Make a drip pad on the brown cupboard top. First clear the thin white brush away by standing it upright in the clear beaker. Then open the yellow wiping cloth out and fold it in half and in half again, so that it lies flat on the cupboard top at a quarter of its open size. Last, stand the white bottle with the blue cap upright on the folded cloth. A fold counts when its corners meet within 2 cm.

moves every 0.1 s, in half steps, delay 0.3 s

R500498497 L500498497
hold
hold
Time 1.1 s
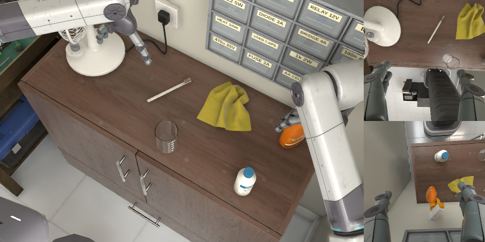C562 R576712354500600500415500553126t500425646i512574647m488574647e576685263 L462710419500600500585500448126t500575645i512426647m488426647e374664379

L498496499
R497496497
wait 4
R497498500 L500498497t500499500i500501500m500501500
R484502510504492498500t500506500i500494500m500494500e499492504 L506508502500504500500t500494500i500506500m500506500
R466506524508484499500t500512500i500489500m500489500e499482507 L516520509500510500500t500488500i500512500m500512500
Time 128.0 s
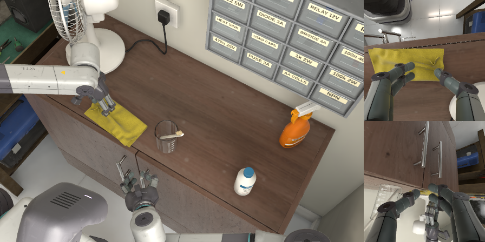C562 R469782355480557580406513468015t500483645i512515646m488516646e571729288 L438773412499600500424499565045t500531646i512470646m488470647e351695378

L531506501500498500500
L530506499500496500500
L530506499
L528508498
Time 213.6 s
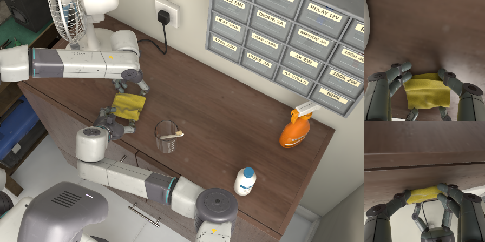C562 R452783406521567571409487539051t500465646i512534647m488533647e522741315 L458784433499600500592501461052t500536646i512467647m488467647e377697389

hold
hold
L493500499
R501496498t500502500i500497500m500497500e499492502 L489500501
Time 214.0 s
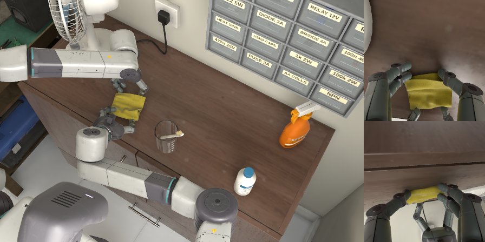C562 R452783406521567571409487539051t500465646i512534647m488533647e522741315 L458784433499600500592501461052t500536646i512467647m488467647e377697389

R500482497502502501500t500508500i500492500m500492500 L490500499t500497500
R500464497502502504500t500512500i500488500m500488500
R502454504503502508500t500512500i500488500m500488500
R505458515502504510500t500509500 Lt500498499
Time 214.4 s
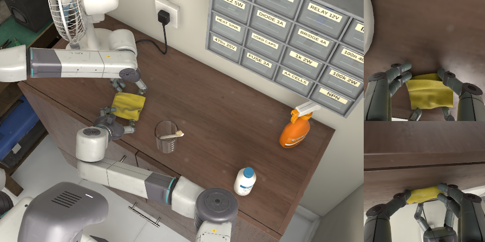C562 R452783406521567571409487539049t500466645i512532647m488532647e522740315 L457784433499600500592501461051t500535646i512467647m488467647e376697388

R506472532502504510500t500504499i500497499m500497499 Lt500498499
R506486542502504507500t500502500i500498500m500498500
R509494548502504507500
R509498548503502508500t500504499i500497499m500497499 Lm500499500
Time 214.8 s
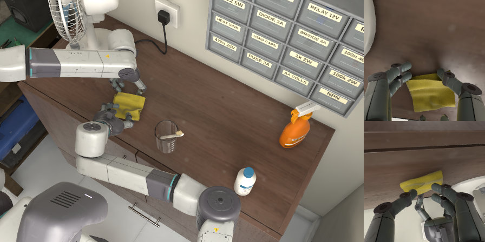C562 R453776408520567572410482541025t500479646i512521647m488520647e523738316 L456784433499600500592501461050t500534646i512467647m488467647e376697388

R512498547503502508500t500502500i500498500m500498500 Lt500500501
R509500545502502507500i500499500m500499500e479490509
R508504539503502505500t500503499i500497500m500497500 Lt500501501
R506508529502502504500t500499500i500501500m500501500
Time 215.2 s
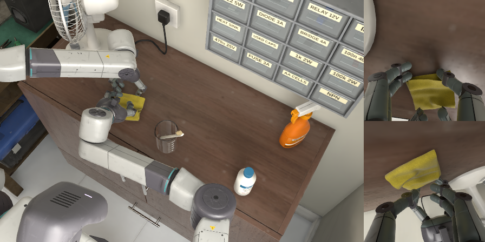C562 R454775419517567572413476543019t500482645i512518646m488518646e518737317 L456784433498600501592502461049t500533645i512467647m488467647e376697388

R504512514t500503499i500498499m500498499 Lt500502500
R502516504502500501500t500499501i500499501m500500501
R501518498t500501500i500499500m500498500 Lt500502500
R501518498t500504499i500496499m500496499 L500498497t500502500
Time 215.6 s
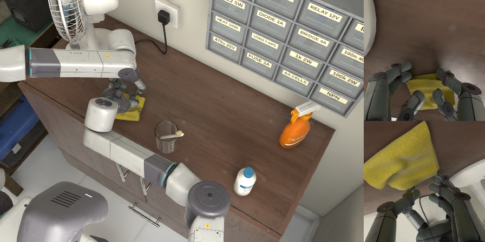C562 R456777427516567572415473544016t500483645i512517646m488517646e515736318 L456784433499600500592501461049t500533645i512467647m488467647e375697388

R500518497t500499500i500500501m500499500 Lt500503501
R500516497i500501501m500501501
R501508496m500502501
Rt500499501
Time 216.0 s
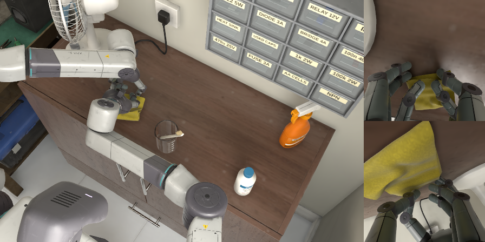C562 R456780428516567573415472544013t500485645i512515646m488515646e515738317 L456784434498600500592502461049t500533645i512467647m488467647e375697388

Lt500503500
hold
Rt500498501 L501496498
L503484505
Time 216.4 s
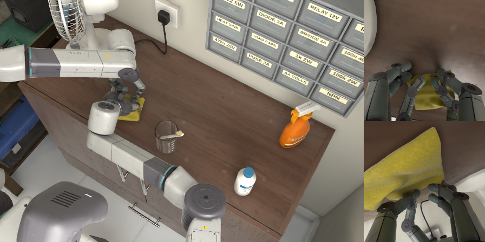C562 R456783428516567573415472544014t500484645i512516647m488516647e514739317 L456784434498600500592502461050t500534646i512467647m488467647e375697388

L507470514499502502500
L512468513498510506500t500499500
Rt500497501 L515478507496518510500t500498500
Ri500500499 L518490500493528515500
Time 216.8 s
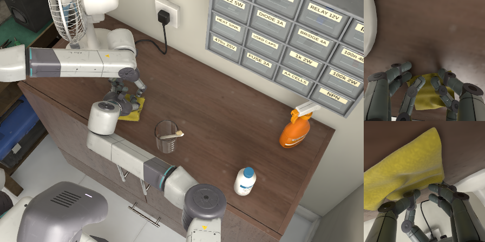C562 R456783428516567573415472544014t500484645i512516647m488516647e514739317 L456783434498600500592502461052t500536645i512467647m488467647e376697389

L523494498490536521500
L528496498488544526500e597500507
Rt500497501i500501500 L534496498487550531500
L535494496485554532500
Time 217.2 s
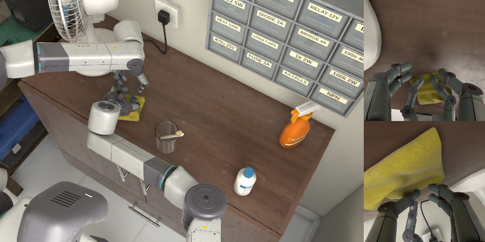C562 R456783428516567573415472544015t500484645i512516646m488516647e514739317 L459779436490599497584507447051t500535646i512467647m488466647e387696390

Ri500500501 L536498492484558534500
L533500484484558534500
Rt500496501 L531504474484558534500
L527506466484558534500e585518479
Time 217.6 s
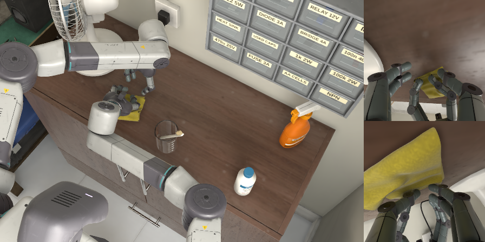C562 R456783428516567573415472544015t500484645i512516646m488516647e514739317 L466779436467594494557515419051t500535646i512467647m488466647e408698390

L527508463484556534500
L524506463487552531500
L519508466488546526500
L515504473489538522500
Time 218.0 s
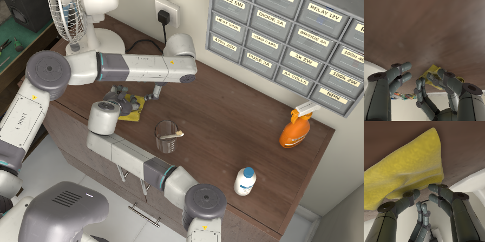C562 R456783428516567573414472544016t500483645i512516647m488516647e514739317 L471780431444583502515513402051t500535646i512467647m488466647e424701386

L511504478491530516500
L509502484494522513500
L506500487496514510500
Rt500498501 L504498493499506504500
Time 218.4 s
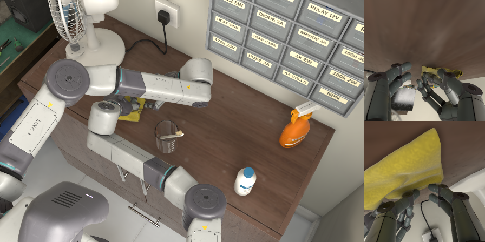C562 R456783428516567573414472544016t500483645i512516647m488516647e514739317 L475782426433572515482503402051t500535646i512467647m488466647e431703383

L501498496
hold
hold
L497494500503492497500
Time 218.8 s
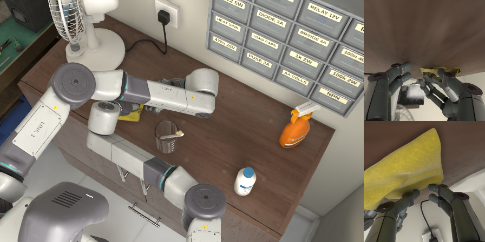C562 R456783427516567573414472544016t500483645i512516647m488516647e514739317 L476782424430569519473500404051t500535646i512467647m488466647e433704383

L493492505505484491500e496496502
L488490511507476485500e488492505
L485488514510468479500
L481482515513456476500
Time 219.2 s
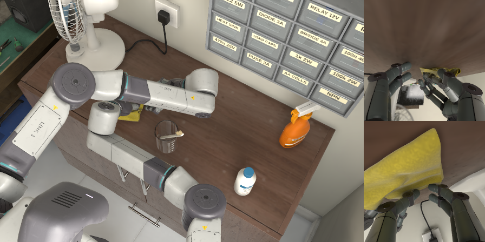C562 R456783427516567573414472544016t500483646i512516647m488516647e514739317 L476782424431570517477501403051t500535646i512467647m488466647e432703383

L479482518514450472500
L475482523518444468500
L472482523519440466500e433482519
L471484518517438465500e425482517
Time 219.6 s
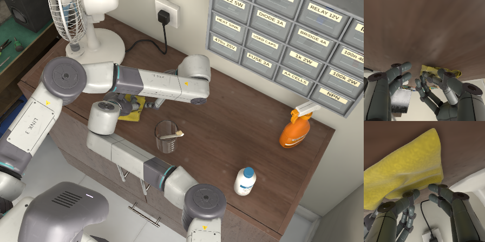C562 R456783427516567573414472544016t500483646i512516647m488516647e514739317 L473780427439579506503510401051t500535646i512467647m488466647e424700386

L471490512517440465500e419486514
L468494506517438465500
L470498501518440468500
L472500499516444469500
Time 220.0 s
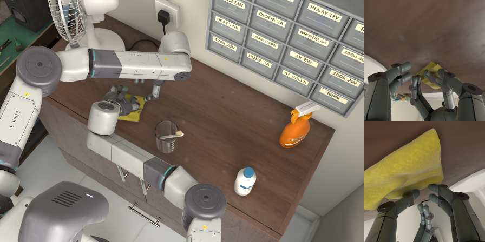C562 R456783427516567573414472544016t500483646i512516647m488516647e514739317 L468778432460592495548516414051t500535646i512467647m488466647e406696390

L476500500514452472500
Rt500499500 L480500499513460476500
L483500496510468482500e450502494
R503494497 L488502489505478488500e466500494
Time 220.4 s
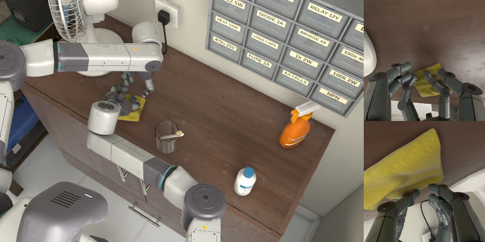C562 R456783427516567573414473544016t500483646i512516647m488516647e514739317 L462778433485599496581510443051t500535646i512467647m488466647e386695390

R502490491t500496501i500503500m500505501 L492504485504486493500m500501500e477502496
R500486484500500500500t500489500i500509499m500512500 L496508480m500502500e489504498
R500482479500496497500t500482500i500514500m500520500 L496506480501498498500e493504499
R501484477498488493500i500515500m500522499 L497504482
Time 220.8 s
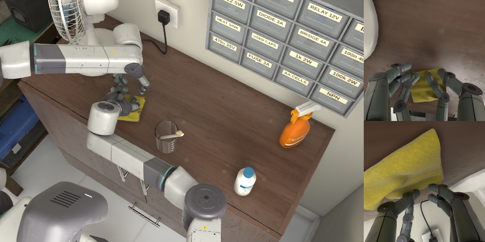C562 R455783427516567573414473544015t500483645i512516647m488514646e515739317 L459779433497600500592502461052t500535646i512467647m488465647e377695389

R501486474495482490500t500492500i500511500m500520499 L498506485m500503499
R501488474494480489500i500509500m500515499 L499508489
R501492477493480486500i500504500m500510500 L499508492
R500498484495484488500i500501500m500505500 L501508493
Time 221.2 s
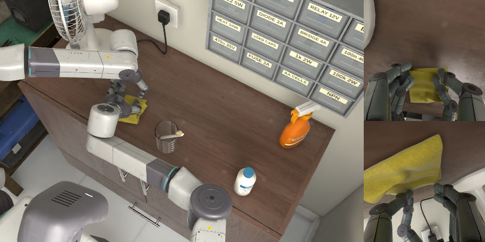C562 R456781424515567573412475541043t500467646i512527647m488529646e518739316 L458780430498600501593502463052t500535646i512467647m488465647e375695388

R501500490497488492500i500499500m500499501 L500508494
R500500494498492496500m500493501 L500506497m500500501
Rm500492501 Lm500499501
Rm500493501
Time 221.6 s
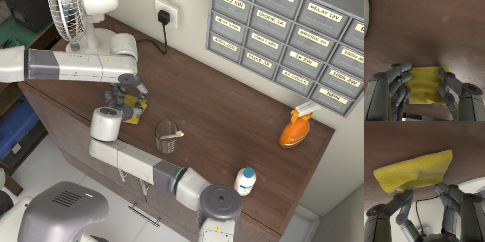C562 R456780419510569572405485528056t500465646i512535647m488543646e524737316 L458783428498600500593502463051t500535646i512467647m488467646e375696388

Rm500496500
R501494498 L498498499m500499500
R500476497e502484504 L500492500
R499460492t500499500i500501500m500501500 L500484503m500498500
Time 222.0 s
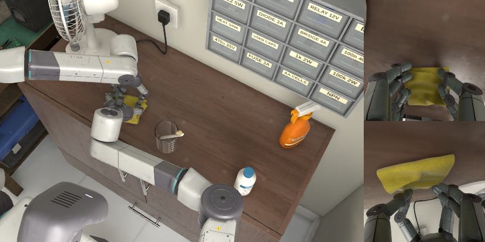C562 R456780419510569572404486526052t500465646i512534647m488535647e524736316 L458783428499600501593502463050t500535645i512467647m488467647e375696388

R497464470501502498500 L500480506
R492482445501506498500 L500482506m500499500
R487494430503506497500 L502484507
R485500432503506497500 L503486508m500501500
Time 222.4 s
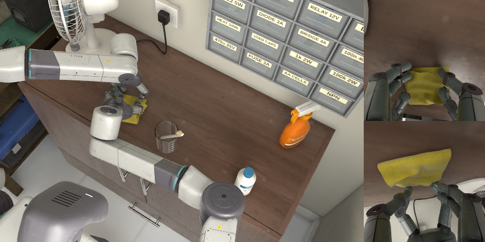C562 R455775419510569572404486526052t500465646i512534647m488534647e526734317 L458782429498600500593502463051t500535645i512467647m488466647e375696388

R489508440503506497500 L503488508
R488518450503506497500 L502492507
R494532471e498514496 L502498507
R498540487e498512496 L502502507
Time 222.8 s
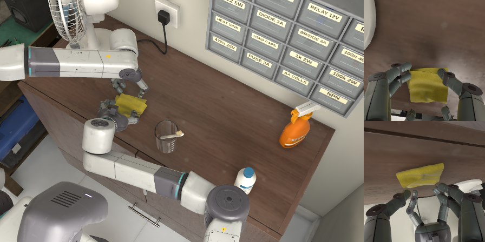C562 R453775405514568572405487530053t500464646i512535647m488534647e528737315 L459779431498600500593502463051t500535645i512467647m488466647e376695388

R503532503500500500500
R503518508 L500498500
R502504507
hold
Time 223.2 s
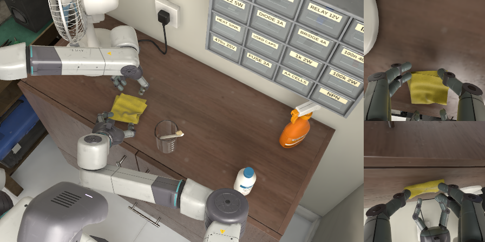C562 R452782400516567573406488532053t500464646i512535647m488534647e527740314 L459780433498600500593502463051t500535645i512467647m488467647e377696389

hold
hold
hold
L510506495500506500500
